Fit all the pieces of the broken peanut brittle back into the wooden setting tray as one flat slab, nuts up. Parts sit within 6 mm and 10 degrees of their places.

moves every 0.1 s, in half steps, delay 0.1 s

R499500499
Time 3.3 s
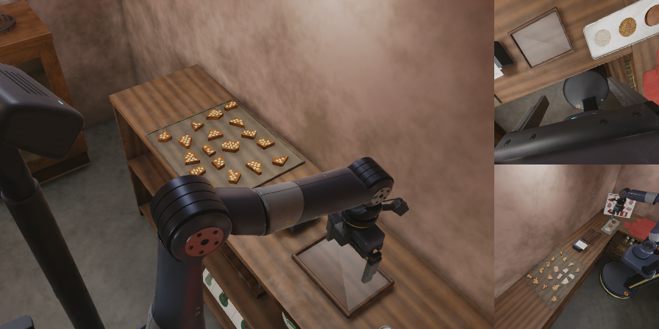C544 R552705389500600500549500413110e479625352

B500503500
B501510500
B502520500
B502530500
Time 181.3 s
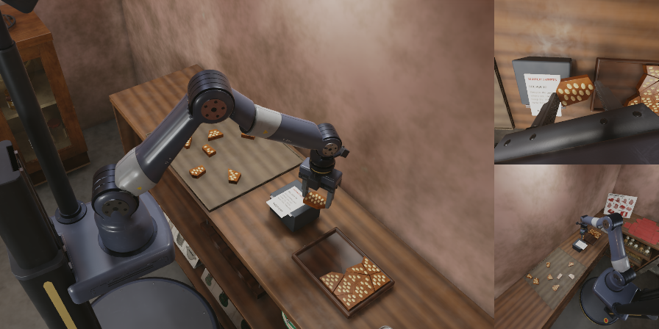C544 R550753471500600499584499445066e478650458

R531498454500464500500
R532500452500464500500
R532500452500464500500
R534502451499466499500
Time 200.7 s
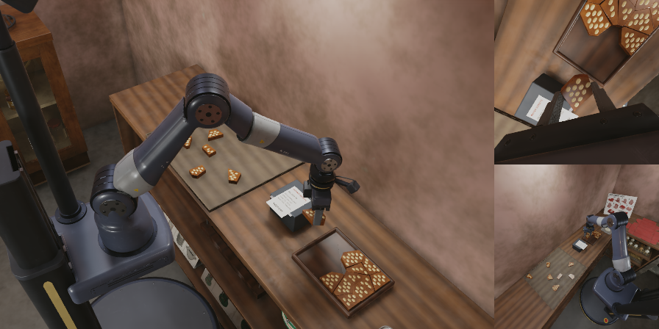C544 R548753457500600500494500400052e477649451

R542518424499512499500
R538522434499512499500
R528528451499510499500
R519534461500508500500
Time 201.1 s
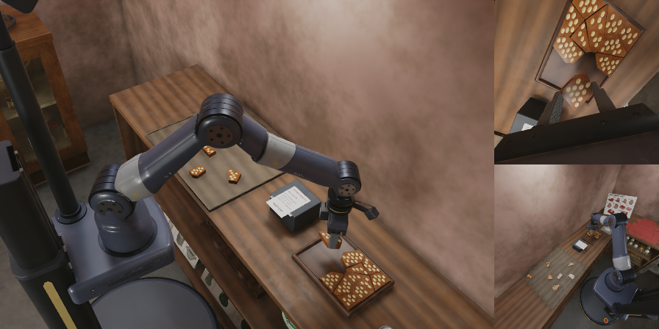C544 R558757440500600500485500401052e484656443

R513538475
R508536485499504499500
R502530493
R499524496
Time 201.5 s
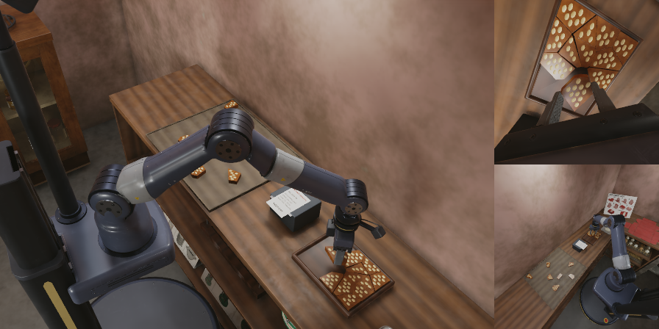C544 R561765434500600499480499402052e489663440

R497518497
R497512500
R496508501
R496506501
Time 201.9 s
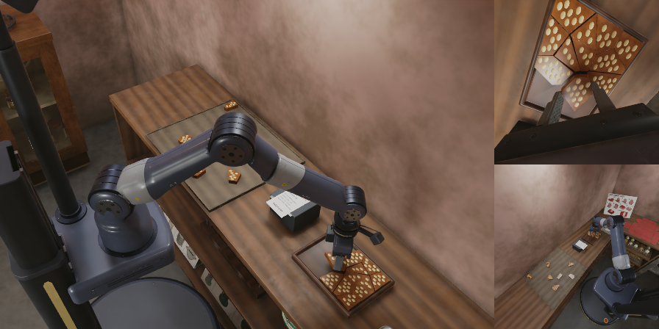C544 R561770433500600499480499402052e491665440

R497504500
hold
hold
hold
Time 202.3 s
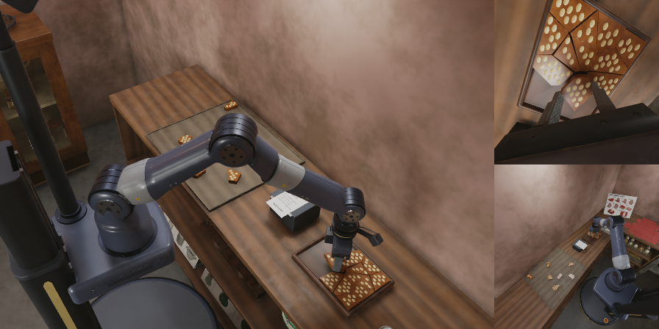C544 R561771433500600499480499402052e491665440

hold
R499500501
hold
hold
R497498500
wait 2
R499500501
R498500504
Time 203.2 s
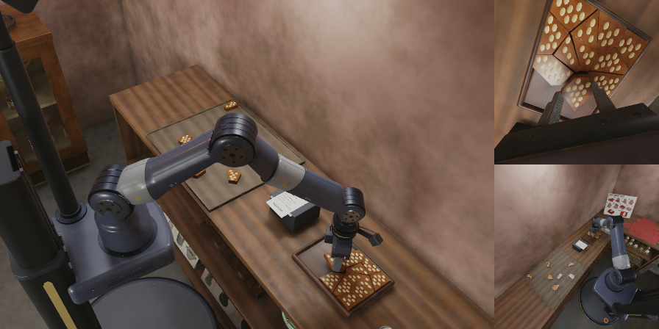C544 R561771433500600499480499402052e491665440

R498502504
R499502501
R499504499
R499504499
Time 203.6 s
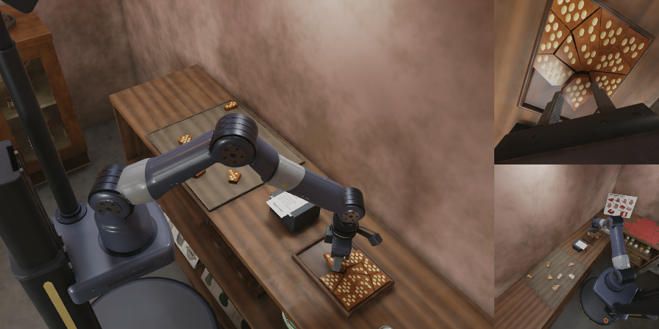C544 R561772434500600499480499402052e491666440

R500506500
R499506501
R497506500
R499504499
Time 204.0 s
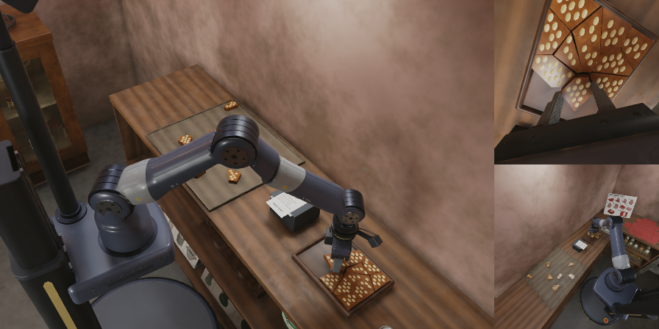C544 R561774434500600499480499402052e492667440

R500504497
hold
R499502499
hold
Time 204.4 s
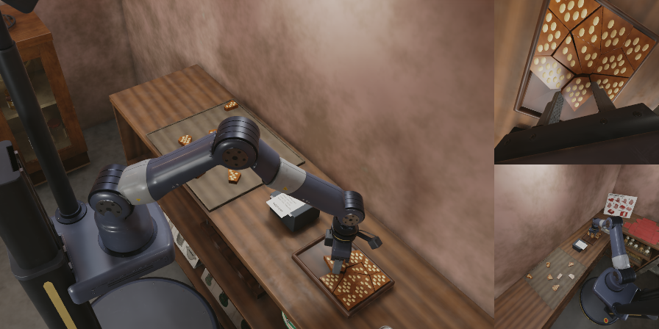C544 R561775434500600499480499402052e492668440

hold
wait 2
R497498500501500499509
R497498497
hold
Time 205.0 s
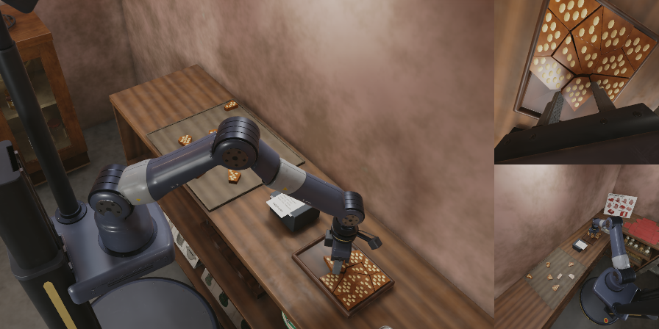C544 R561775434500600499480499402053e492668440

hold
hold
R499498499500500500514
R499498499500500500509
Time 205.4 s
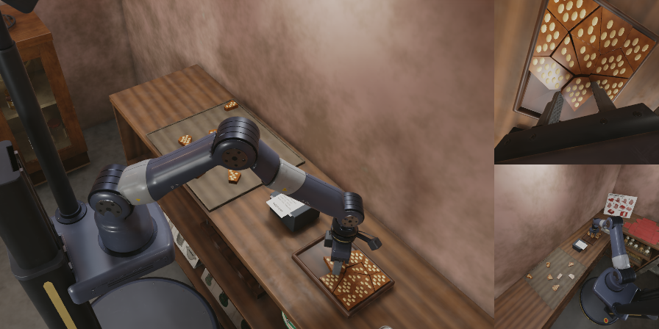C544 R561775433500600500480500402057e492667440

hold
hold
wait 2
R497494500
R497488500
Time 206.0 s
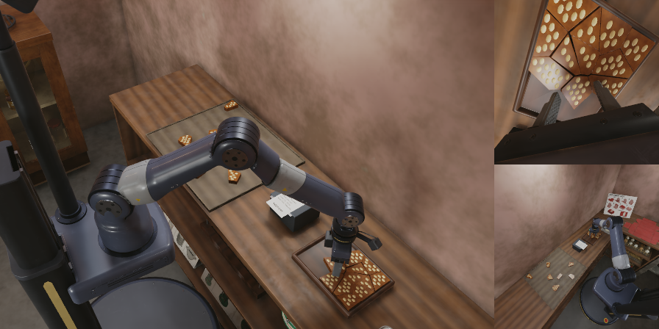C544 R561775433500600500480500402062e492668439

R497478500
R499470501
R498460504
R494454508500502500500
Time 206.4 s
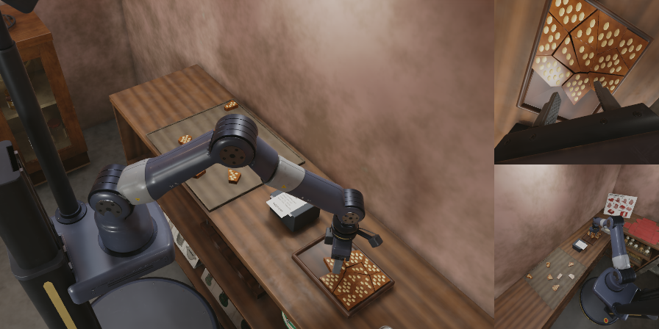C544 R561771433500600500480500402062e491665440

R482452519
R467454532500502500500
R455460546500504500500
R447470558500506500500
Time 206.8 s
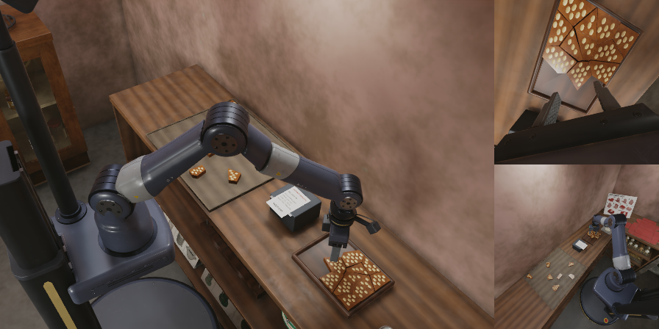C544 R557761437500600500478500402062e485658442

R440478568500506500500
R435484574501506501500
R432490577501506501500
R434496576500506500500
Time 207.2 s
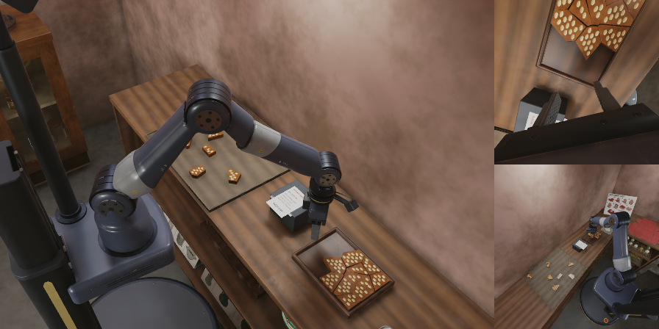C544 R545756452501600500474500403062e476648449

R437498573500506500500
R438500572501506501500
R438500569501506501500
R437500570500506500500
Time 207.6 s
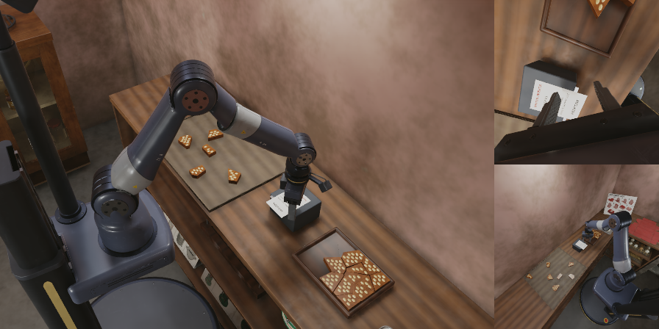C544 R531756469500600499469500405062e468641457

R435498574500506500500
R436498576501506501500
R435498574501506501500
R437498573500506500500
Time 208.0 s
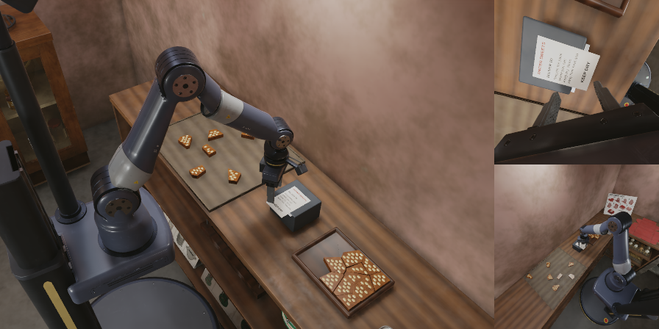C544 R517756485500600499465499406062e460638464

R437498573500506500500
R438500575501506501500
R438504575503506500500
R437510570503506500500
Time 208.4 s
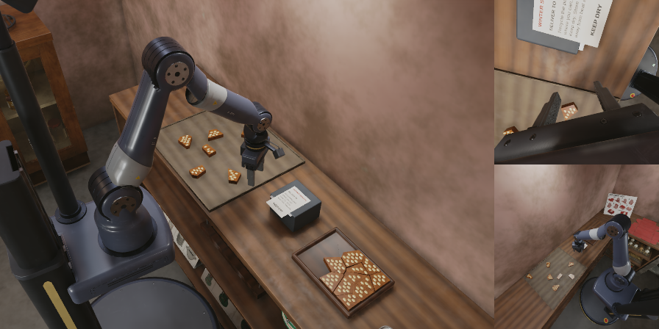C544 R503756502500600499460499408062e453636471

R440516565501506501500
R447522555
R456530547500504500500
R465534539
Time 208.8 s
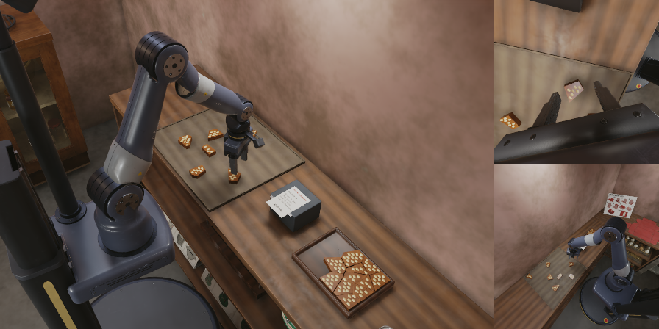C544 R490759517500600499457499410062e449637479

R477536526501502501500
R489532512
R497528503
R499524499
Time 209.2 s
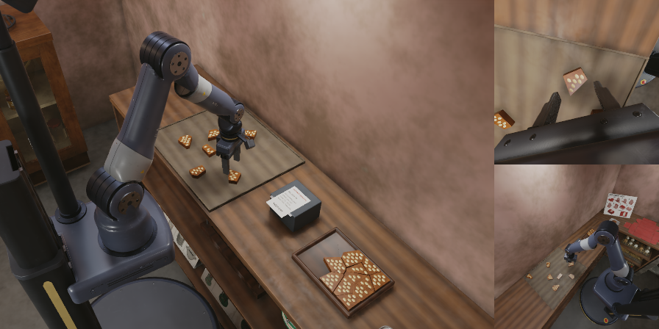C544 R485767523500600499455499411062e451641486

R500516497
R499512496
R499510496501502499500
R499508499
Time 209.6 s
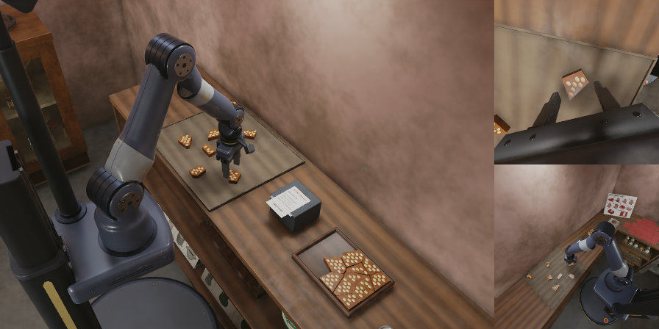C544 R485772523500600499455499411062e453643488

R500506500500500500500
hold
hold
hold
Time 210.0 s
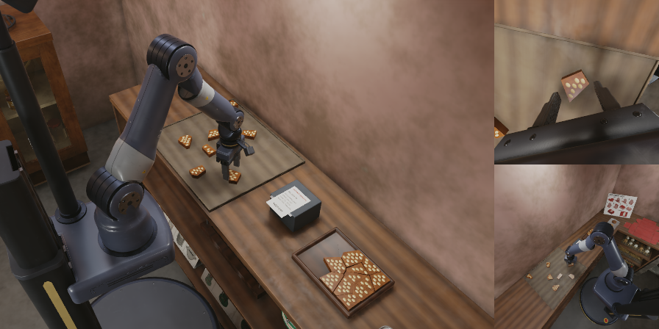C544 R485773523500600499455500411062e453644489

hold
R500500497
hold
R500500497
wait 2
R500502497
R500504497
R500508497
R502510496
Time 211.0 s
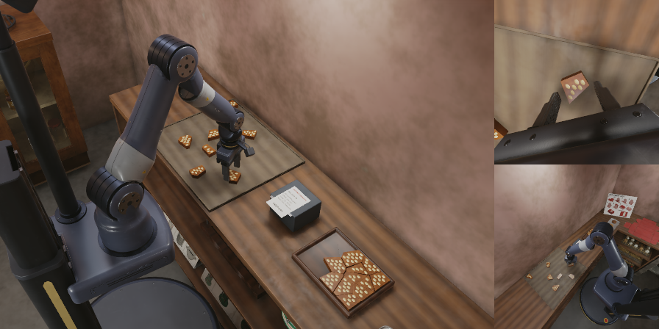C544 R485774523500600499455499411062e454644489

R503510497
R503510497
R500508497
R499506499
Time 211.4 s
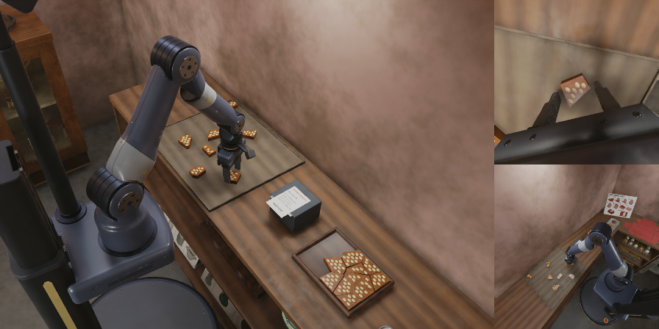C544 R485777522500600499455499411062e455646490

hold
hold
R500498497500500500495
hold
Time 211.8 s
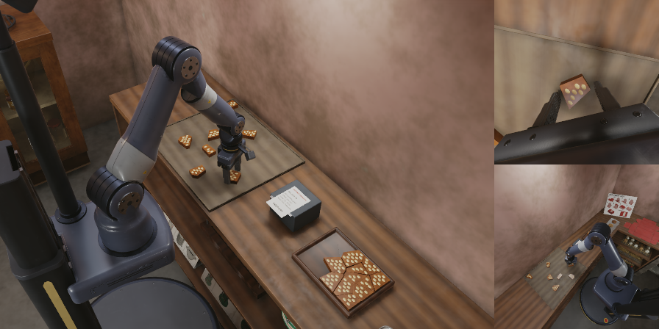C544 R485777522500600499455499411062e456646491

R499500499500500500495
R499500499500500500495
R500498500500500500495
R501498499500500500495
